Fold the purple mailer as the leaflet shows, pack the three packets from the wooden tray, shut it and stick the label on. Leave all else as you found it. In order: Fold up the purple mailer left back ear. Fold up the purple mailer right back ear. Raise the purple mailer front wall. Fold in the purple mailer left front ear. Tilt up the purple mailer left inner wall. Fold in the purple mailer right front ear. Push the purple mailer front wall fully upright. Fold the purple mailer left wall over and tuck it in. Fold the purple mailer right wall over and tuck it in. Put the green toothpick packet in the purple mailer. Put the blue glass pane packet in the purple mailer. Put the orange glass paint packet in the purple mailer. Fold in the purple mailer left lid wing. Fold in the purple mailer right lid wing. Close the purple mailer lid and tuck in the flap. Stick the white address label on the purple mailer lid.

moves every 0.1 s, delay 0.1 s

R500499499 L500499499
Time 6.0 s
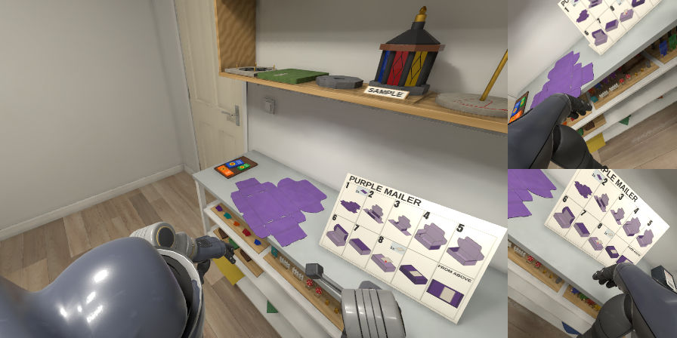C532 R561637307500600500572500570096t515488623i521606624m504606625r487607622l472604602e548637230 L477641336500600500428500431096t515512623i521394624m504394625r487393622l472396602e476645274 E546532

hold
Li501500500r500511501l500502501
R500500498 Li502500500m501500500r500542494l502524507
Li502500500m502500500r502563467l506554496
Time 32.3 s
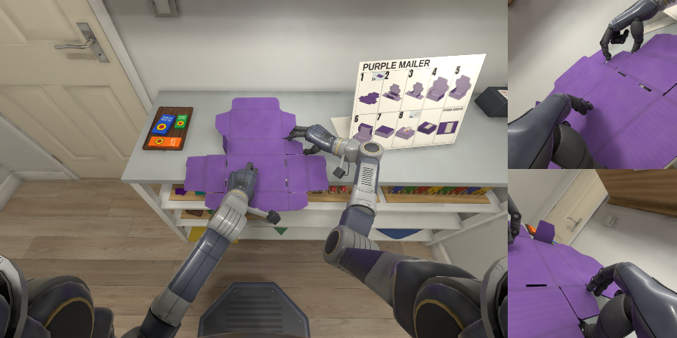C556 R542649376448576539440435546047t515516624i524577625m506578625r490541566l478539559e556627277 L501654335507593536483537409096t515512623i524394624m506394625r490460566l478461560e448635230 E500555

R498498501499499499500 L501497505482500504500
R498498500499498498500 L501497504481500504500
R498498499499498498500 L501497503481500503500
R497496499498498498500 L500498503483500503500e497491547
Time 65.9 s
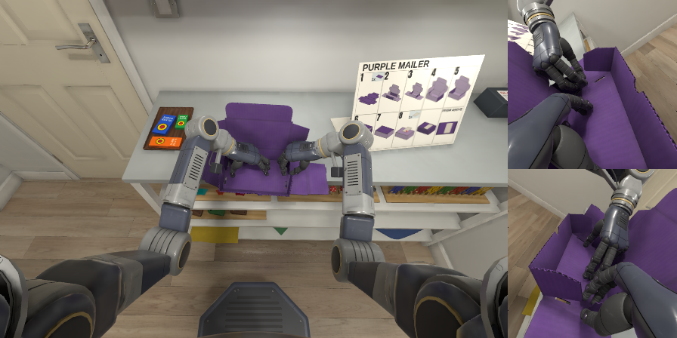C556 R533650348483599501405483527014t516532624i527561626m506561625r490542557l478541552e560630273 L500654349502600501401502489096t515508623i524394624m506394625r490459566l478461559e455627279 E500555

Rt499496500r500499507l501498504 Lt503500500m498497501
Ri498502500r499500508l501498503
Rr499500507l501499503 Lt504499500
Ri499500500r500500508 Lt502495502i500505501m499499500
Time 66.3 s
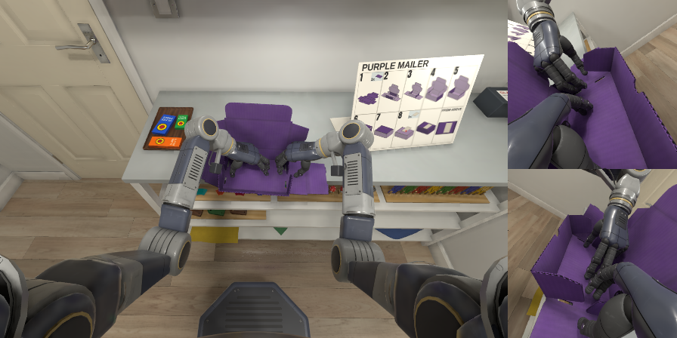C556 R533650347483599500405484528036t515521624i525572626m506572625r490540564l479539557e560630274 L500654349502600502401502489096t515508623i524394624m506395626r490459566l478461559e454627280 E500555

R498507497492501499500r500500506 Lt501489502i500510502m500503500
R496506494485503498500l500501501 Lt500490501
R495506491481503497500r500500503 Lt500492501i500506500m500506500
R494506489481503496500r500501502l500500501 L499512498t500491501i500505500m500507501
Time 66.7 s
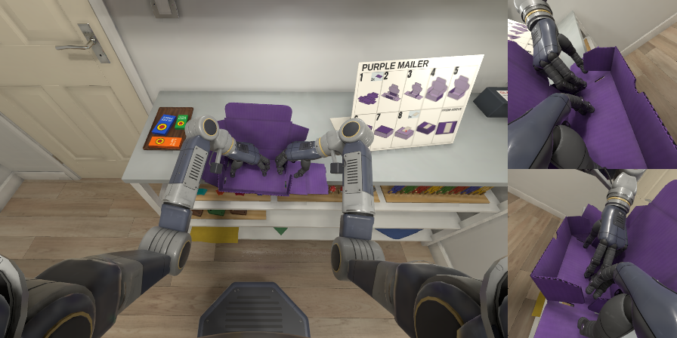C556 R532649346483598493406487532036t515521624i524572626m506572625r490540569l479539559e560629275 L500654349501600501401501488094t515508623i524402626m507394624r490459566l478461559e454627280 E500555

R496508491486502497500r500501501 L499501498t500491501
R498509495 L498487498i499507501m500508502
Rr500500501 L500472497500498500500t500493500i500506500m500507501e505497505
Rr500500501 L501462495501496499500t500493500m500505500
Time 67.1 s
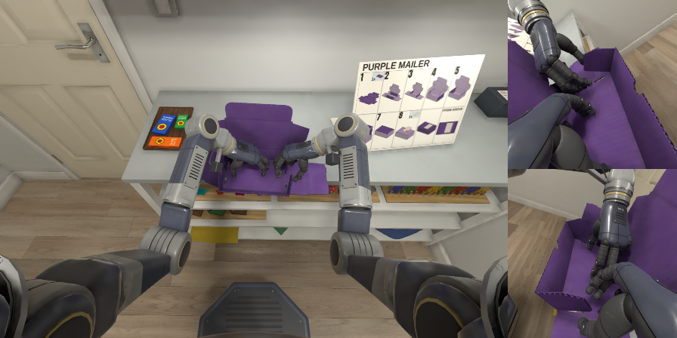C556 R531648342486597478407494536036t515521624i524572626m506572625r490540569l479539560e559628276 L499652348500600500401500488081t515500624i524407626m506400625r490459566l478461559e455627280 E500555

Rr500499500 L502468489501491497500t500493500i500504500m500504500
Rr500500499 L502478485502486494500t500493500i500505500m500505500
L503484482502484493500t500495500i500505500m500505500
Rr500500499 L503485482502484494500t500496500i500505500m500505500
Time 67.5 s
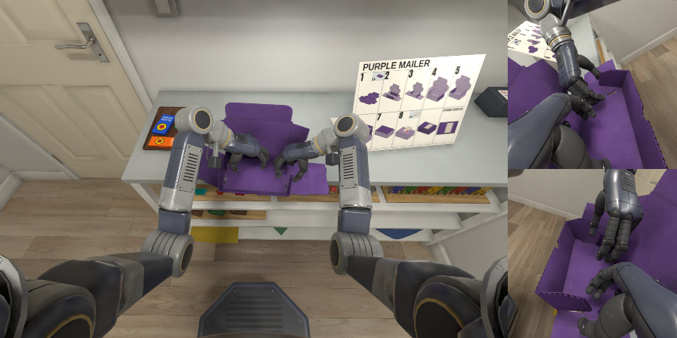C556 R531648342486597478407494536036t515521624i524572626m506572625r490540568l479539560e559628276 L500638344505600503403506475067t515492624i524413625m506406625r490459566l478461559e456628276 E500555

Rr500500499 L504488481502484494500t500496500i500505500m500505500
L505491480502484493500t500496500i500505500m500505500
Rr500500498l501501500 L506495479502484493500t500496500i500505500m500505500
L506499478502484494500t500497500i500505500m500505500
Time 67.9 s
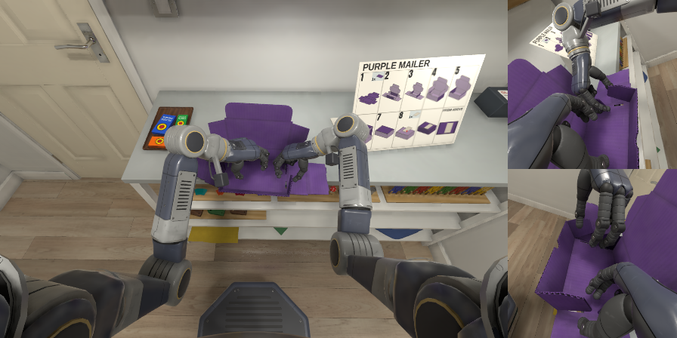C556 R531648342486597478407495536036t515521624i524572626m506572625r490540567l479539559e559628276 L502632335514599509413516453055t515487624i524419625m506412625r490459566l478461559e455633264 E500555

L508502477502484494500t500497500i500505500m500505500
Rr501500499 L509503477503484493500t500497500i500505500m500505500
Rl500500501 L508503476503484493500t500497500i500505500m500505500
L508503476502484494500t500497500i500505500m500505500
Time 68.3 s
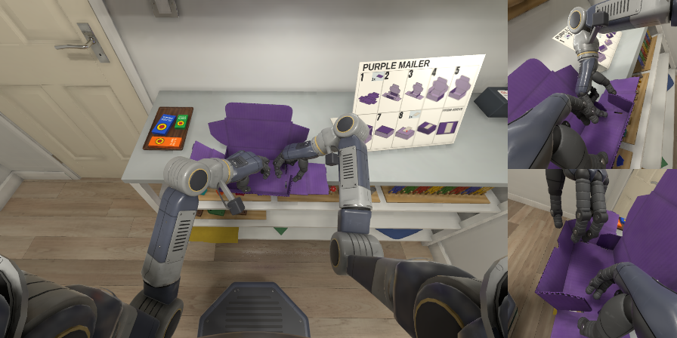C556 R531648342486597479407495536036t515521624i524572626m506572625r490540566l480539559e559628276 L506632326521596516430527434046t515483624i524425625m506419625r490459566l478461559e452636246 E500555

L508504478502484494500t500497500i500505500m500505500
Rl499500501 L508506479503484493500t500497500i500505500m500505500
L509515483504485493500t500496500i500505500m500505500
Rr499500500 L510526489506486493500t500496500i500505500m500505500
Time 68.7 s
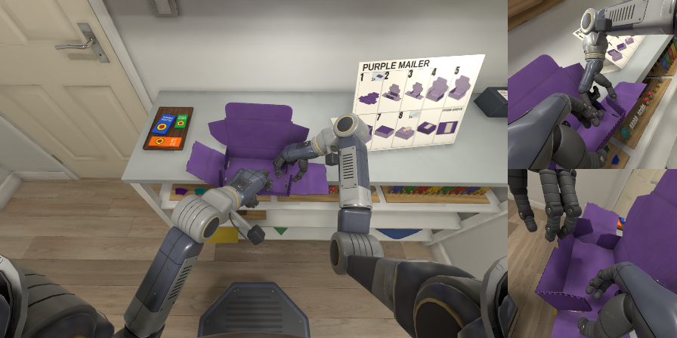C556 R531648342486597479407495536036t515521624i524572626m506572625r491540566l479539559e559628276 L509634317525593526451535420036t515479624i524432625m506425626r490459566l478461559e443635229 E500555

L510533494506488494500t500496500i500505500m500505500
L509532498506491495500t500496500i500505500m500505500
L506520506t500496500i500505500m500505500
Rl501501501 L503505514501499499500t500496500i500505500m500505500
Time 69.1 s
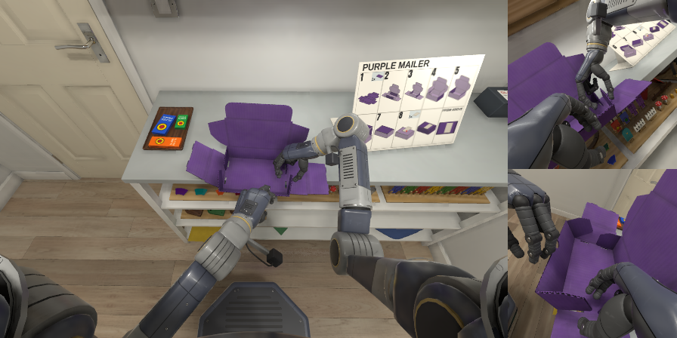C556 R531648342486597479407495536036t515521624i524572626m506572625r490540566l478539560e559628277 L513646314528588538470546416025t515475624i524438626m506431626r490459566l478461559e438631217 E500555

L501500520t500496500i500506500m500503501
L501501523t500496500i500506500m500502501
L501504523498499501500t500495500i500506500m500502502
L501506521t500495500i500505500
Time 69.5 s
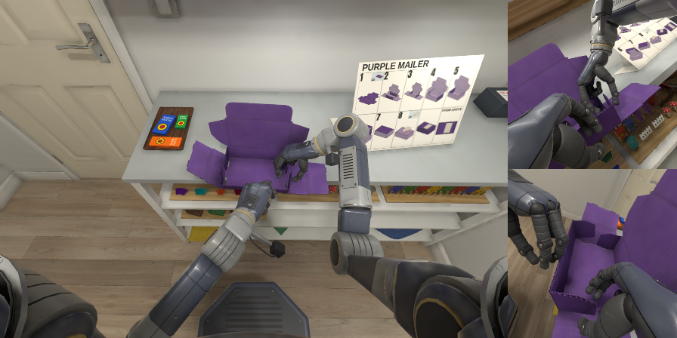C555 R531648343486597479407495537036t515521624i524572626m506572625r490540566l479540560e559628277 L515645321529586541471549418013t515470624i524445626m506440624r490459566l478461559e441633223 E500555

L500508513t500495500m500504500
Lt500495500m500505500
Rl500499500 L499499502t500495500m500503501
Lt500495500m500503501
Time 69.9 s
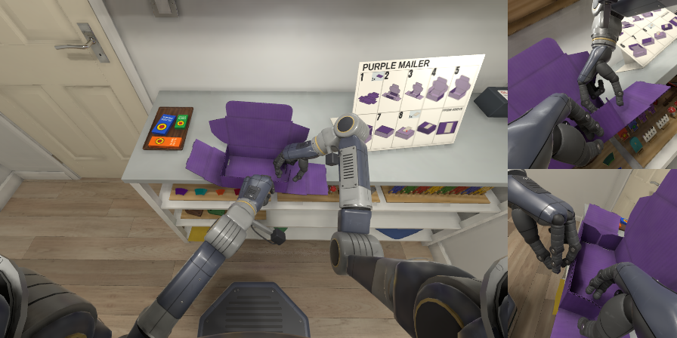C556 R531648342486597479407494536036t515521624i524572626m506572625r490540566l479540560e559628276 L515646326528587540471548417002t515464624i524449626m506445624r490459566l478461559e443634227 E500555

L500499501t500495500m500503500
Rt500505500i500494500m500495500l500500499 Lt500497499i499501499m500501499
Lt501485494i498507497m499507497r500500498l500500499
Ri500494500m500495500 Lt503473487i496513494m499512493r500500497l501500497
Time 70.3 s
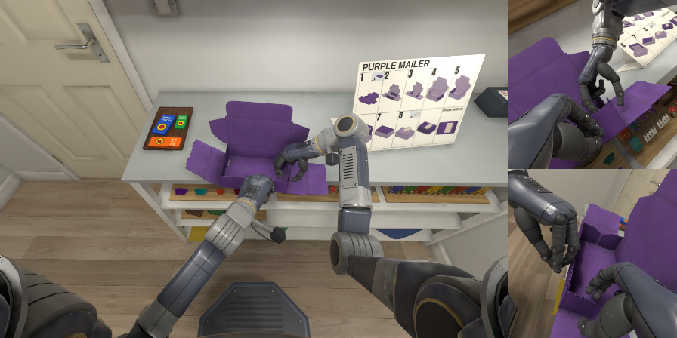C556 R531648342486597479407495536034t515522624i524571626m506571625r490540566l479539560e559628276 L515646326528587540471547417000t515460625i524450626m506449625r490459566l478461559e443634227 E500555

Rt500504500i500494500m500495500 Lt504468483i495516492m499514491r500500497
Ri500494500m500495500 Lt504471484m500513492r500500497l501499497
Rt499504500i500494500m500495500 Lt504475486m501509495r500500497l501500498
Rt499504500i500494500m500495500 Li494514493r500500497l500500498
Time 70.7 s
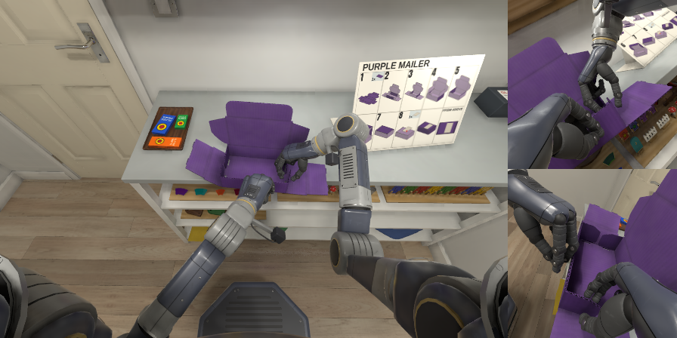C556 R531648342486597479407495536021t516528624i524562626m506564625r490540566l479539560e559628276 L515646326528587540471547417000t515451621i525451625m505455621r490460562l479460556e443634227 E500555

Rt500504500i500494500m500495500 Lr500500497l500500498
Rt500504500i500494500m500495500 Ll500500498
Rt500504500i500493499m500495500 Li493511495r500499497l500499498
Rt500504500m500495500 Li493511494l500499498
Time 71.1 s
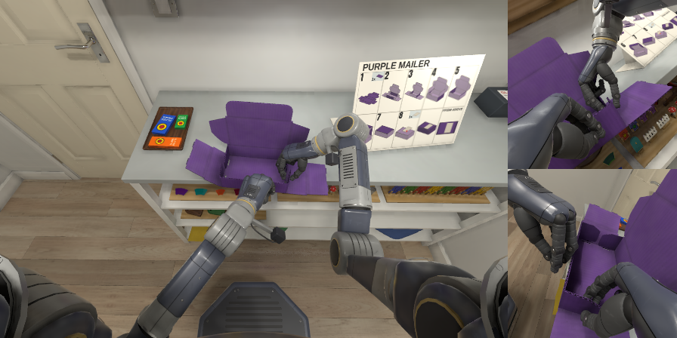C556 R531648342486597479407495536009t515532624i524555626m506558625r490540566l479539560e559628276 L515646326528587540472547417000t516451621i526453624m505456622r490460559l479460554e443634227 E500555

Rt500505500m500495500 Li494513493
Rt500505500i500499500m500496500 Lr499499499l500499499
Rt500503499m500499499 Li494511494l500499499
Rt501514495i498494498m499494496r500500498l500500498 Li495513494r500499499
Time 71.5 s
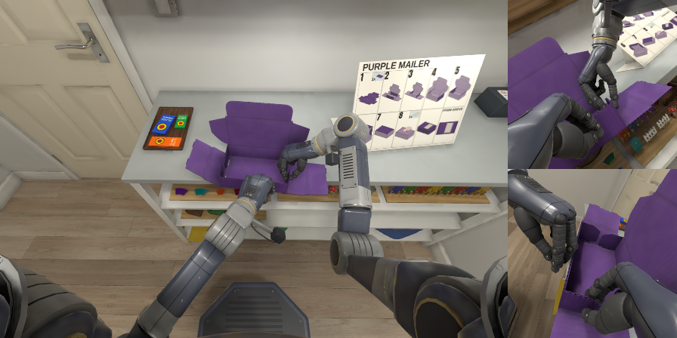C556 R531648342486597479407495536001t515536625i524551625m506553626r490540566l479539560e559628277 L515646326528587540471547417000t516450621i524452624m505456622r490459557l478459552e443634227 E500555

Rt503525489i497489495m499488493r500500497l501500497 Lr500499499
Rt504529486i496487493m499486491 Li495514493r500499499
Rr500500497l501501497
Rt504528487i496487494m499485492r500500497 Li494512494
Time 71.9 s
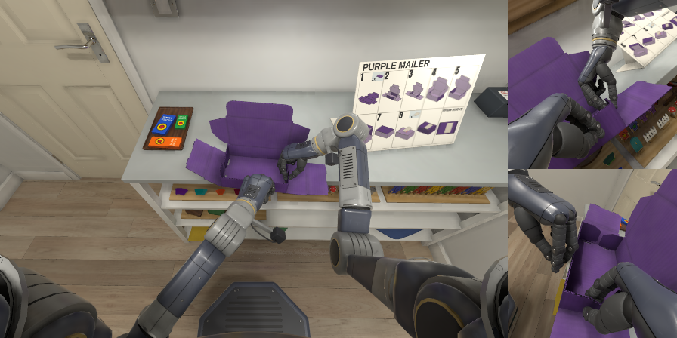C556 R531649342486597479407495536000t515538624i523549624m505552625r490540563l479539557e559628277 L515646326528587540471547417000t516449621i525453624m505456622r490457556l478458551e443634227 E500555

Rl501500497
Rr500501497l500501498 Lt503479488
Rl500501498
Rr500501497l500501498
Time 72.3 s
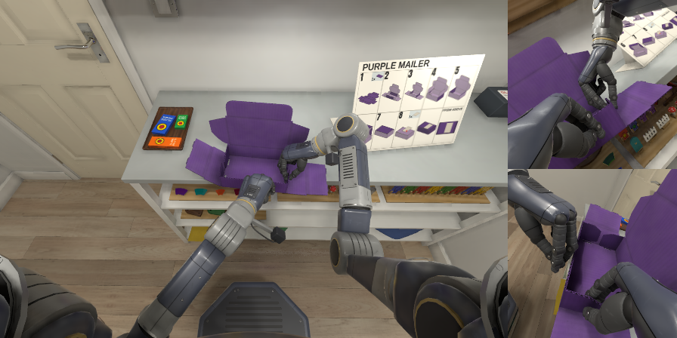C556 R531649342486597478407495536000t514538624i523549625m505552625r490540559l479540554e559628277 L515646326528587540471547417000t516446619i526454624m505459620r490457556l478458551e443634227 E500555

hold
Rr500501498l500501498
hold
L499498497t502483490i494510495m500504497
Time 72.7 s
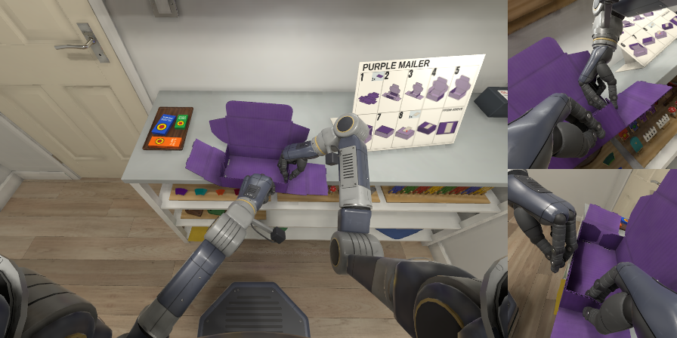C556 R531649342486596478407495536000t514538624i523549625m505552625r490542557l478541551e559628276 L515646326528587540471547417000t516446619i526454624m505459620r490457556l478458551e443634227 E500555

Rr500501499 L498492486499502501500t501497497i497501498m500494501r500501502l500501501
L496483480498504502500t499521504i499484502m501476505r500501504l501502505
L493471491495508504500t500532506i500471502m501466506r500502508l501503506
L490464508493513506500t499539507i501477502l501502506
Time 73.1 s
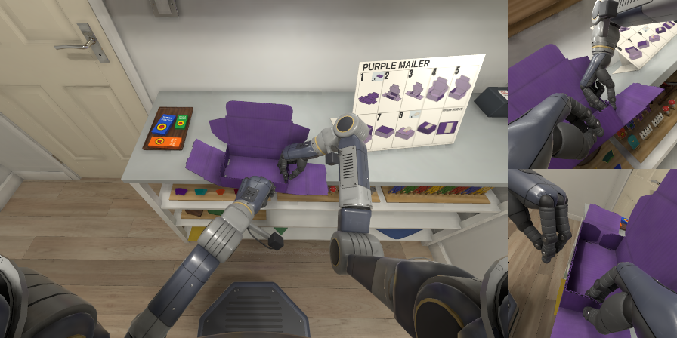C556 R531649342486596478407495536000t514538624i523549625m505552625r490543556l478541551e559628277 L513641321528589536467544417000t516446617i525448624m505454618r490458559l478460554e441634225 E500555

L484468521494516507500t498532505i499482500m501477505r500500504
L476476529496517508500i498492499m501493500r500500502l500500503
L470482534497516508500r500500502
L467486537498516507500i499498500m500498500
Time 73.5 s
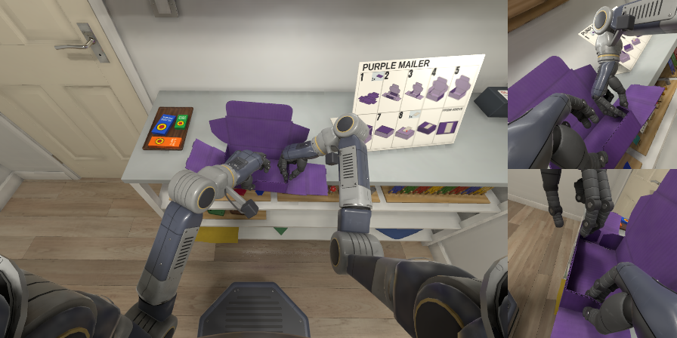C556 R531649342486596478407495536000t514538624i523549625m505552625r490543556l478541551e559628277 L505628331524594523444533424045t515483624i524423625m506423625r490459565l479461559e450636242 E500555

L465488536498516507500
L462489532499515506500
L457491524501513502500
L452493515502511498500
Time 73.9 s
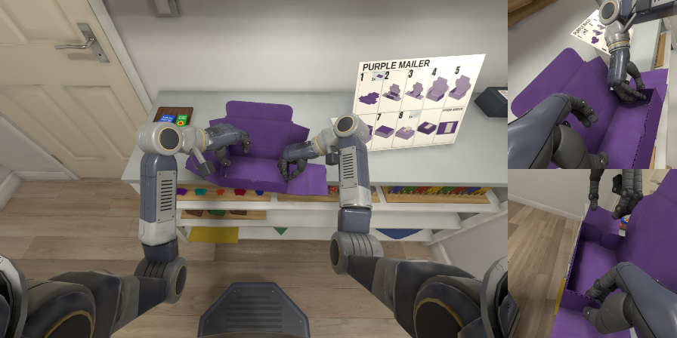C556 R531649342486596478407495536000t514538624i523549625m505552625r490543556l478541551e559628276 L489623345520597516425526439047t515484624i523422625m506422625r490459566l479461560e453633265 E500555

L449495509502510497500
L448496507503510496500
L449500506504509495500
L449505504504508495500
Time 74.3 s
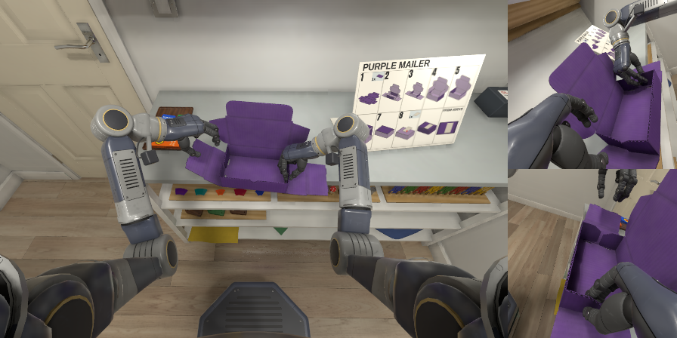C556 R531649342486596478407495537000t514538624i523549625m505552625r490543556l478541551e559628276 L467621350528594517418533453047t515484624i523422625m506422625r490459566l479461560e447629275 E500555

L450513502506506494500
L454521500508504493500
L461530500507502493500
L471535501506501494500
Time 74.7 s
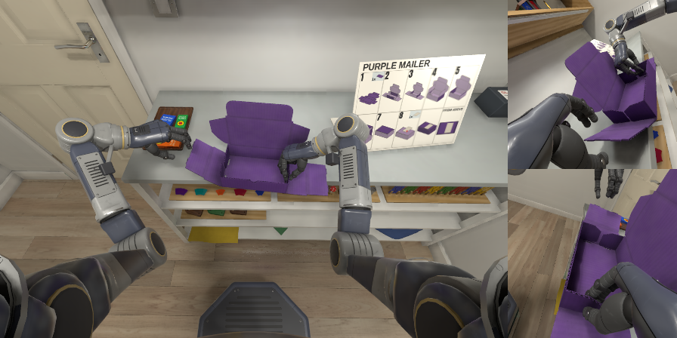C556 R531649342486596478407495537000t514538624i523549625m505552625r490543556l478541551e559628276 L446628351539589523419545463047t515484624i523422625m506422625r490459566l479461560e440627277 E500555

L488536502
L502530502
R500505498 L505517501
hold
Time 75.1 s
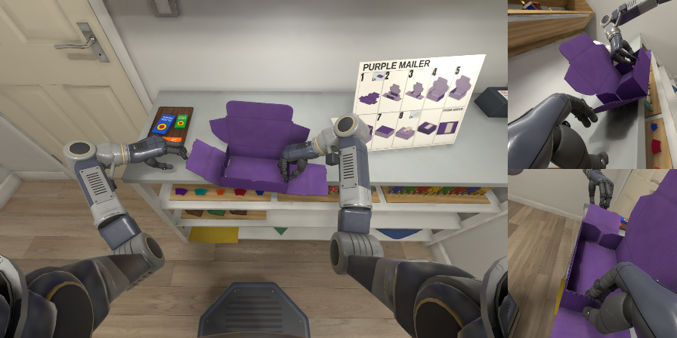C556 R531649342486596478407495537000t514538624i523549625m505552625r490543556l478541551e560628276 L442642352544586526421550466047t515484624i523422625m506422625r490459566l479461560e439628274 E500555

L500500500500500500500
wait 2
L501499499
Ri496486493
L507498499500502500500
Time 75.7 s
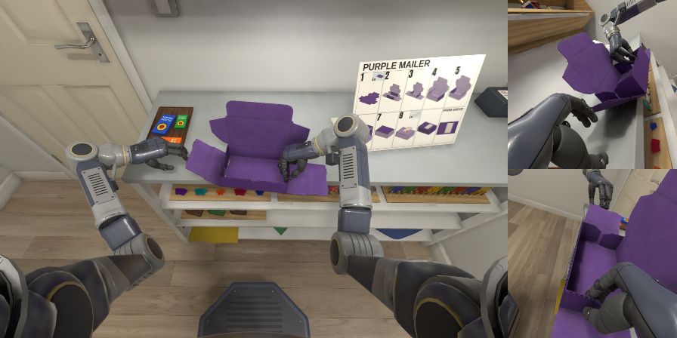C556 R531649342486596478407495537000t514538624i523549625m505552625r490543556l478541551e559628276 L442643352543586526421550466047t515484624i523422625m506422625r490459566l479461560e439629273 E500555

L516496500500504500500
L522492500501506500500
L525488500500509500500
L528487500499512501500i502497501
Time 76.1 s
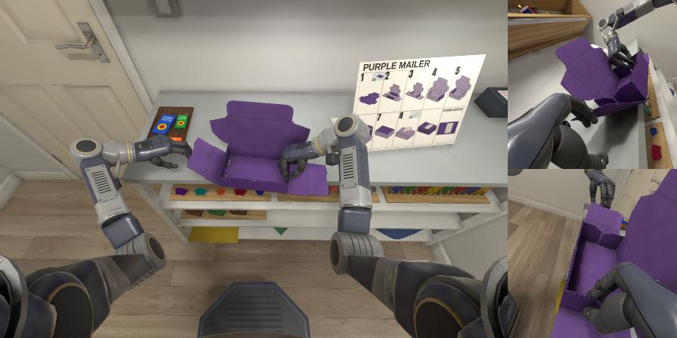C556 R532649342486596477407495537000t514538624i521549625m505552625r490543556l478541551e560628276 L447640352545586525420551470045t515484624i522425625m506422625r490459566l479461560e440628274 E500555

L530487500500513502500i502497501
L528486500501511501500i501498500
L527490499500511500500i500499500
L528493499500511500500i500501500
